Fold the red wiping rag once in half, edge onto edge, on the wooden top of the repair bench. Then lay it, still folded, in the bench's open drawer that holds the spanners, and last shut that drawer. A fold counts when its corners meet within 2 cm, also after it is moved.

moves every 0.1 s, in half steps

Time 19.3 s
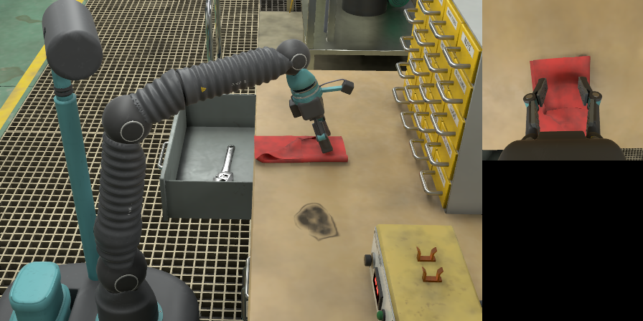C535 R550712576538593499497500400055e440678544

R501510503
R501510503
R502510501499500502500
R502510501
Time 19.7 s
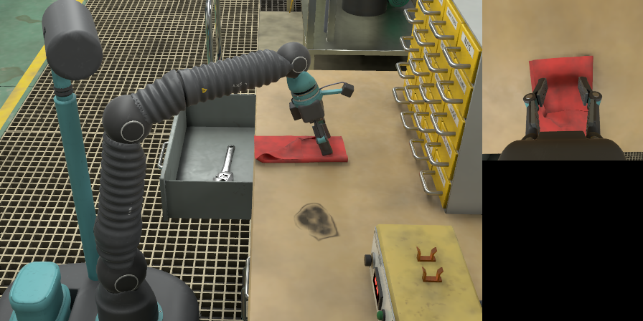C535 R550713576537593499497500400055e440678544

R502512501
R500512500
R500512500
R500500500
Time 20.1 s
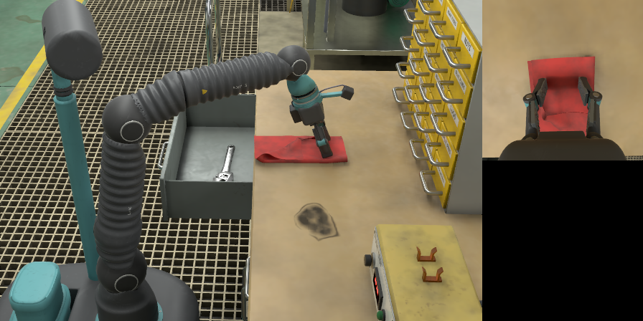C535 R550715577537593499497500400056e440678544

hold
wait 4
R500504500
R500508500
hold
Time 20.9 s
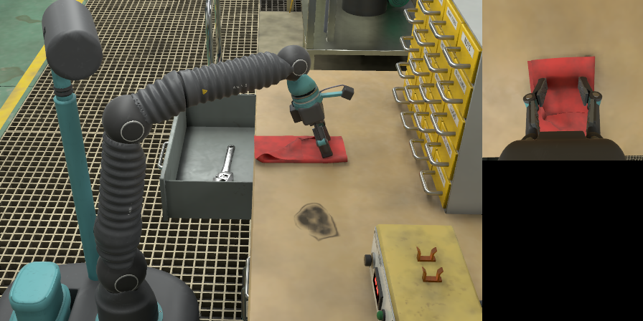C535 R550715577537593499497500400056e440678544

hold
R483508511
R466508523500502500500
R451508529
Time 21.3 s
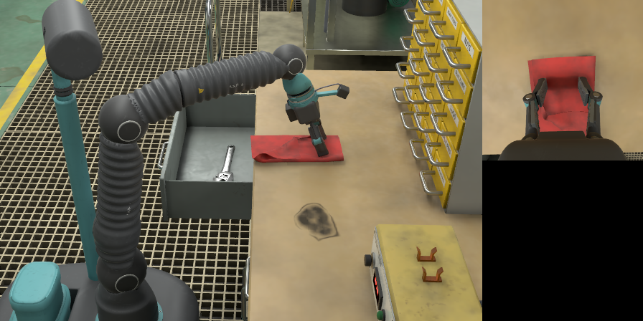C535 R547715579538593499497500400056e437678543

R447508524
R439508518
R433508512499502502500
R428508508
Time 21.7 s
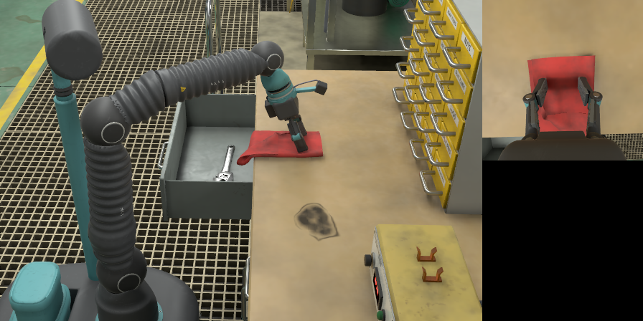C535 R534715583538592498496500400056e428677540

R429508506
R429508506
R432508505
R440508503
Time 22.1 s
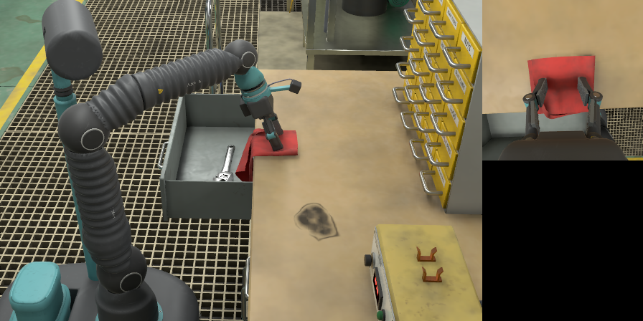C535 R520715584538592498495500400056e418678533

R453508503
R474508502
R490508502
hold
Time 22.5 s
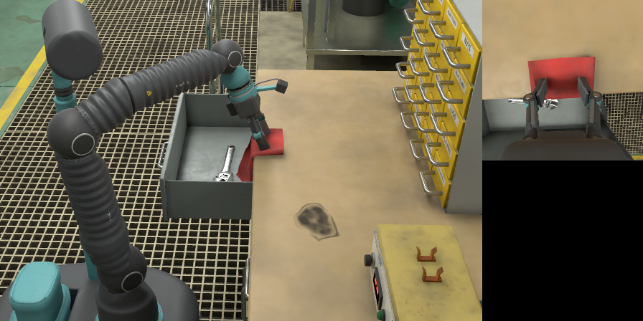C535 R513715584538592498495500400056e414678530

hold
hold
hold
R519506499
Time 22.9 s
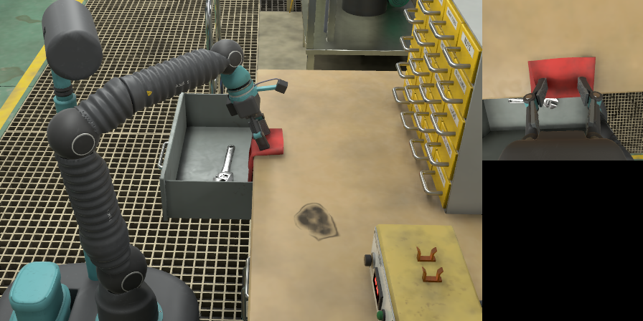C535 R513715584538593498495500400056e414678530

R539506498
R554506496
R556506496500502500500
R557506494
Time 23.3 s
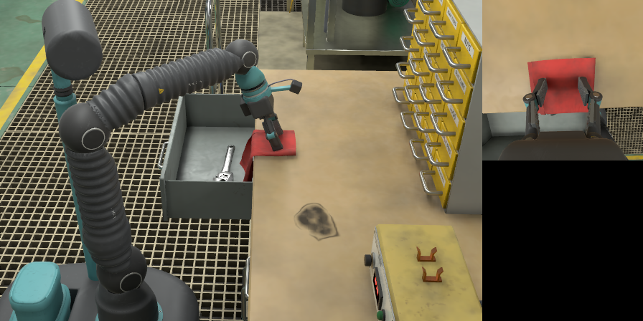C535 R523715584537593498495500400056e420677535

R559506495500500500500
R558506492
R557506489
R557506487500500500500
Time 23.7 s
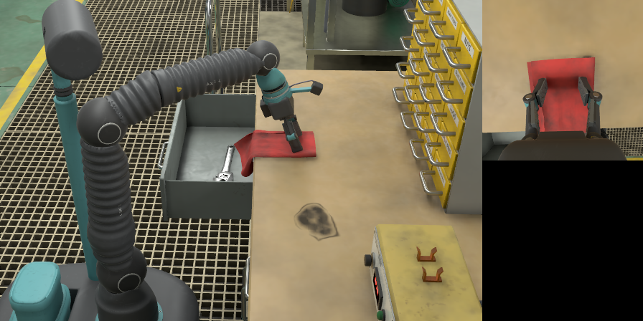C535 R535715582537593498495500400056e428677540

R556506484
R556506479
R554506479
R547506479
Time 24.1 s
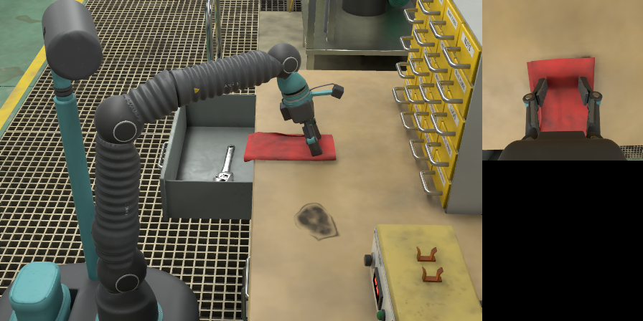C535 R546715578537593498495500400056e437678543

R538506484
R523504490
R511500497
R503482499
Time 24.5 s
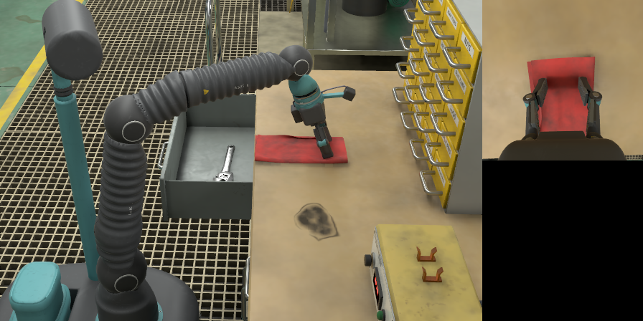C535 R551715576537593498495500400056e440678544

R496464500
R476458499500500504500
R454466501500500509500
R432478501500498513500
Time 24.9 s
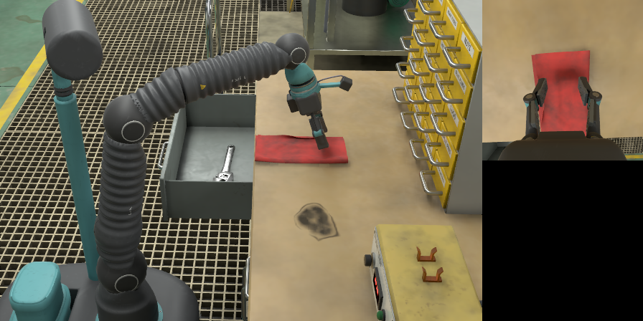C535 R546708576534594498495500400055e439678544

R416488501501498516500
R409492502501498519500
R413494502501498519500
R430494500501500516500
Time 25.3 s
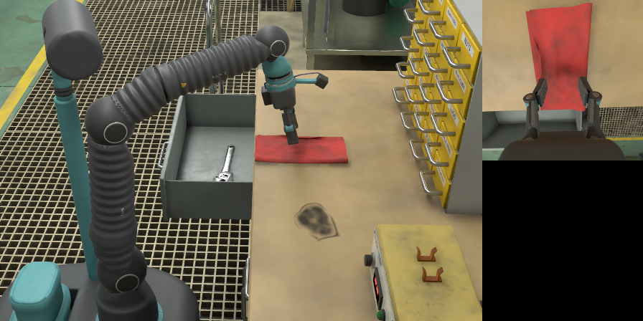C535 R528706576522597499497500400055e430677540

R448496500501500512500
R472498501
R491500500500500504500
hold
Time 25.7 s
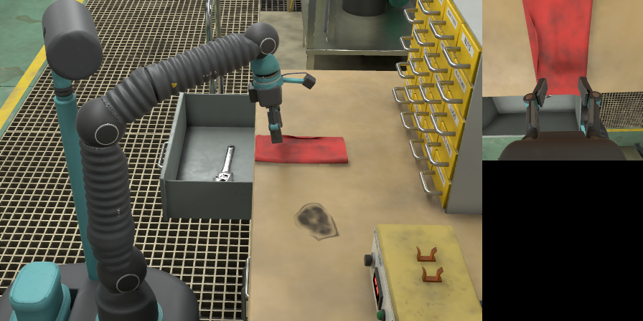C535 R521705576518598500497500400055e427677539

hold
R500504500499500493500
R502510501499498484500
R503514504500498475500
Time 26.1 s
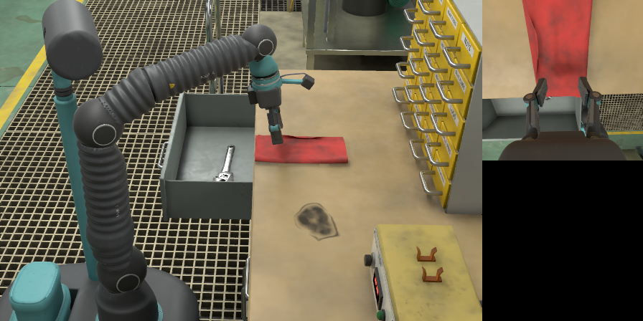C535 R521706576522598499497500400055e424677538

R504518505500500470500
R504518502499500468500
R504518502500498470500
R503516504501498476500
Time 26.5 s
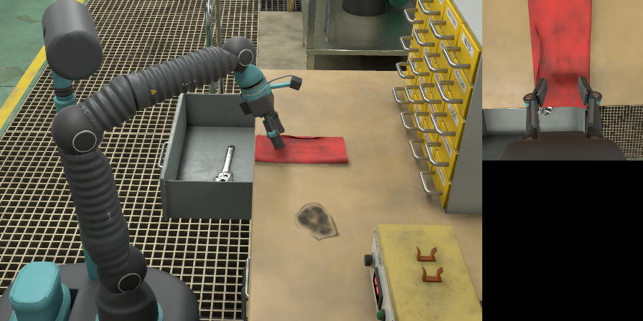C535 R522710577540591498497500400055e415678532

R501514503500498482500
R500514500
R501516498499500497500
R500518500
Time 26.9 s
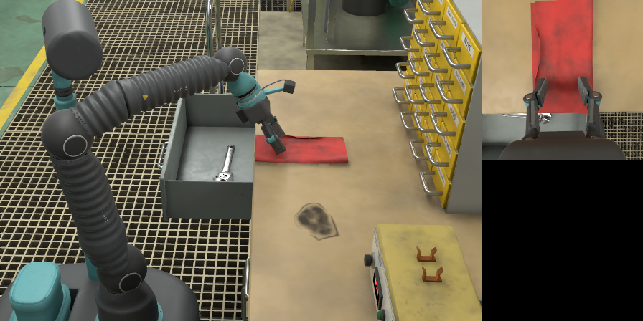C535 R522713577550587499498500400055e411679530

R496518500
R484512496
R470506493500502500500
R463506492
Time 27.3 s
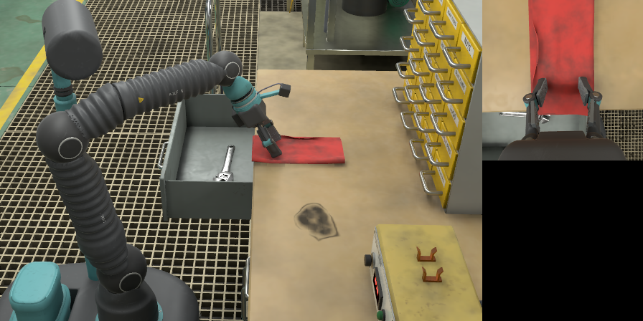C535 R520715577550586499498500400056e408679528

R466506491
R479506496
R492502498
R498486499501502503500
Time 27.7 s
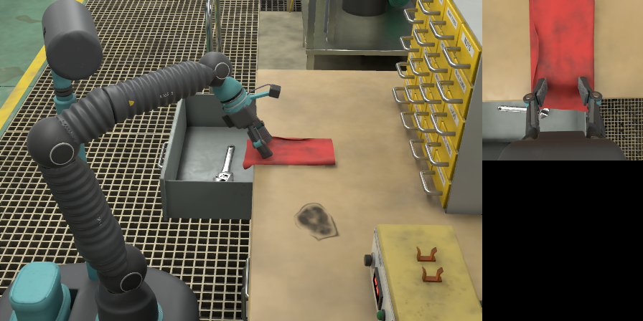C535 R514715576551586498497500400056e405680525

R498468499504506505500
R496466500511512506500
R492476498517518507503
R488486498523522508500
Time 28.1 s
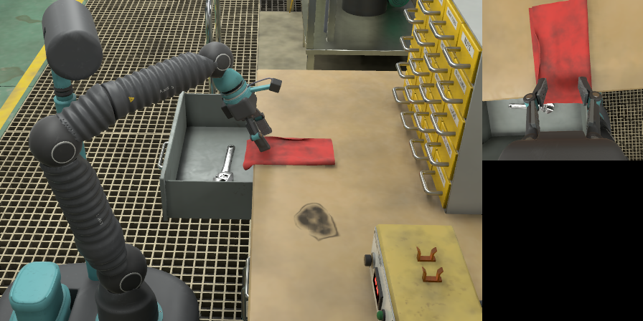C535 R513709576547588501489507401055e405680526

R488490498526524507505
R488494498527526505500
R486496497528526503503
R484498496528524503500
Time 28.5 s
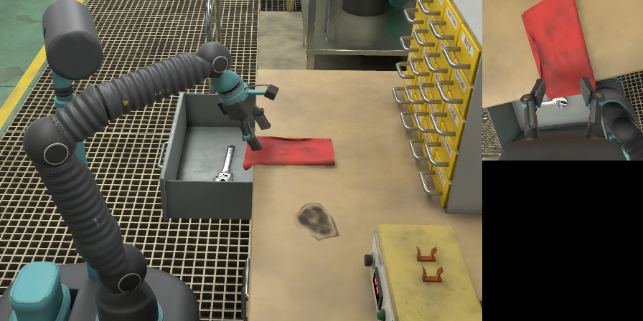C535 R510708575545589510470525408062e402681526

R486498497527524500500
R485498499528524499500
R483498498528524499503
R481498497529524497500
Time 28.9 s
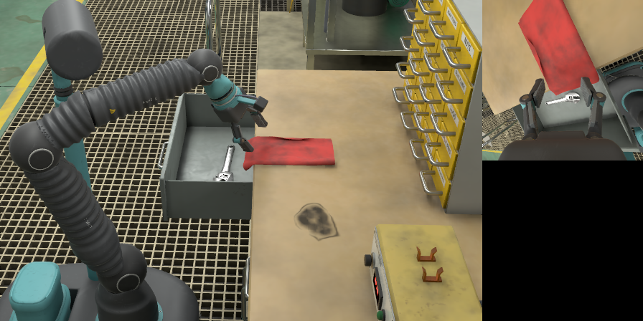C535 R507707575548586520455543422065e395683524

R482498500528524494500
R482498500527522492500
R482500500528522490504
R483502498526524489500
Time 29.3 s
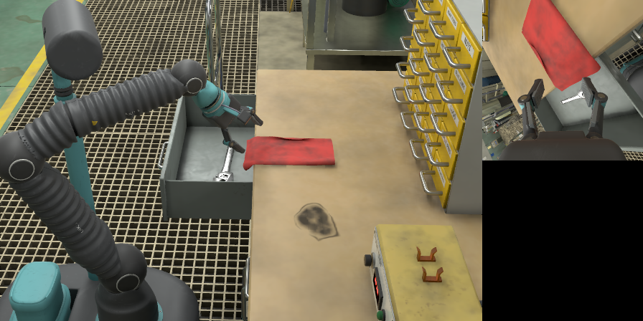C535 R504707575555579527447558439067e385687520

R484506501524524488500
R486510502524524485500
R484512501522526484500
R487516500518528482500
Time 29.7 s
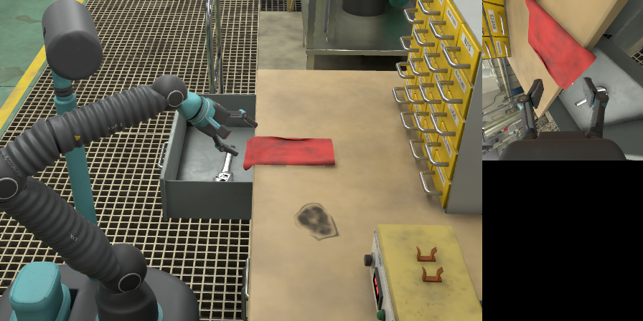C535 R500709575569566528444575464069e378693511

R490522502518528482500
R494528503516528481500
R495530504514528482500
R495528504511528483500
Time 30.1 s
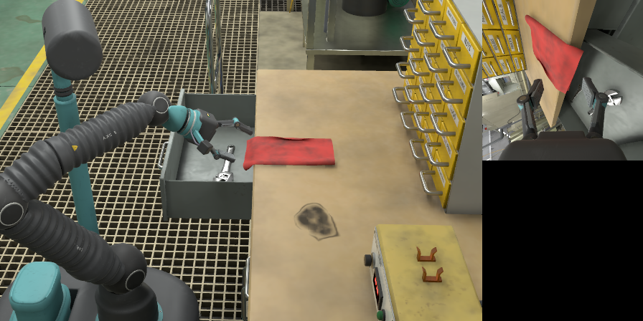C535 R498715575582553520449585484069e384697495

R498524504509526482500
R499520502506520485500
R499514502504514488500
R499506502503508495500
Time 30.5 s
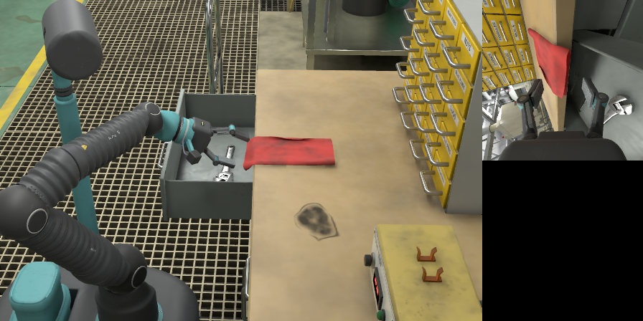C535 R497719576590543509457590495069e396696488

hold
hold
R522500498
R542500497
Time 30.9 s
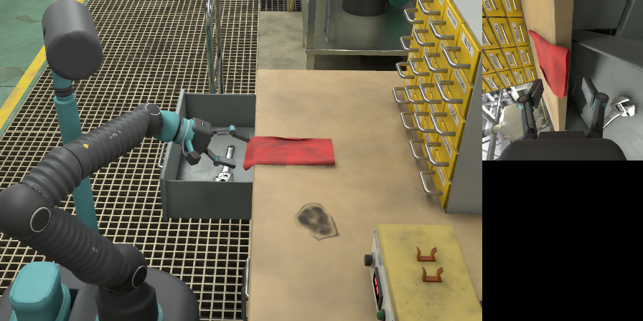C535 R499719576590542508458591496069e395695490

R548500498
R544498498
R523486499
R500476500
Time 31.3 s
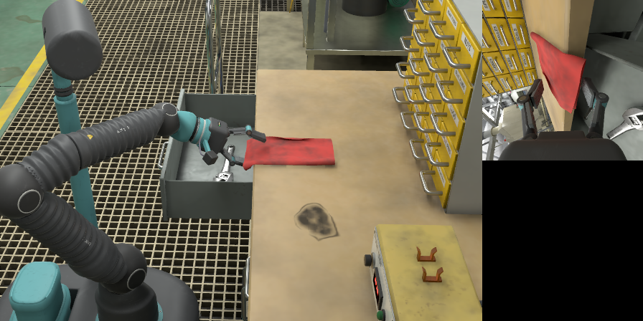C535 R507719576590543508457590496069e390692499

R487470500
R486472502500500500478
R491482500
R498494499500500500461
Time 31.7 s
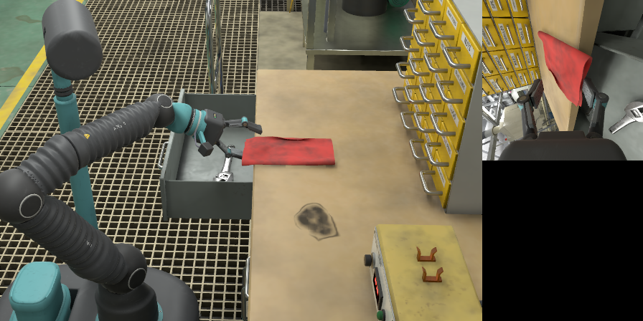C535 R505713576590543508457590496069e391693497

R498502499
R496506500500500500460
R493506501500500500460
R493506501500500500460
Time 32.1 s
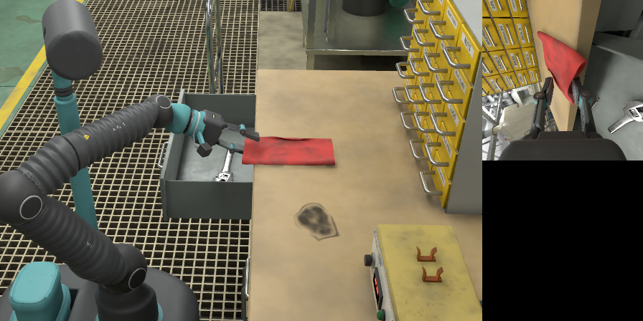C535 R504714576590543508458590496023e392693496

R491506500500500500477
R493506501
R496504500
hold
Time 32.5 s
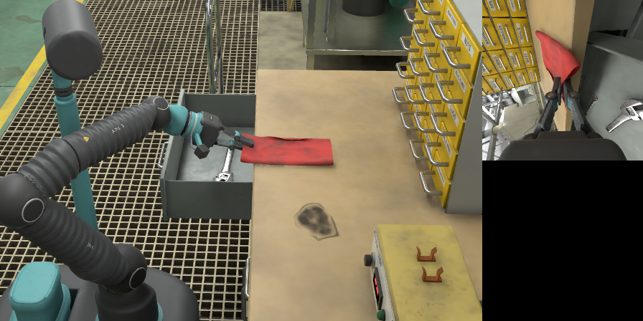C535 R503715576590543508458590496002e392693494

hold
hold
R502480501500500504500
R504460500499500511500
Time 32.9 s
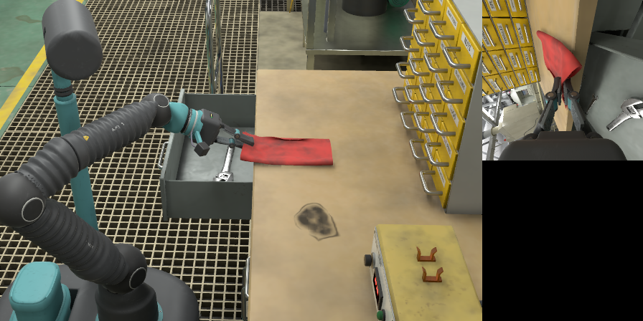C535 R503712576589545508455589496002e392693494

R509442500499500515500
R511430501498500517500
R508424502497498519500
R504422502497498519500
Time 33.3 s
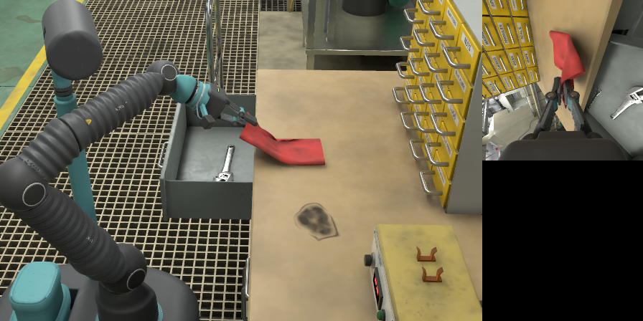C535 R505697576582556508444583494002e392690502

R498418504498496517500
R492418507498494517500
R485416508498492517500
R481418510498490517500
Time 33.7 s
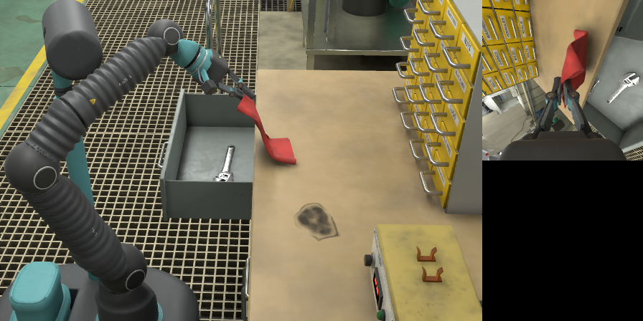C535 R502679577574567511434575490002e397685510

R479422509499488515500
R481430510497490514500
R485444508497492510500
R490462506498494508500
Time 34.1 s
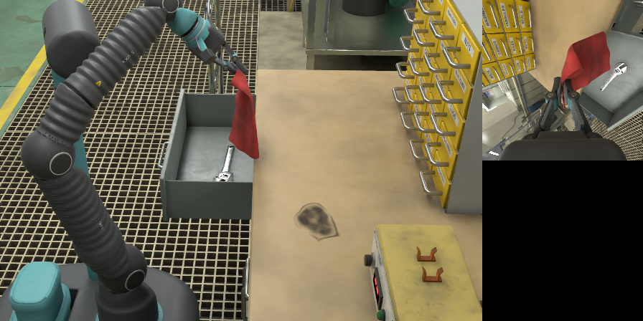C535 R498666579566573515429568484002e404682517

R495480502
hold
hold
hold
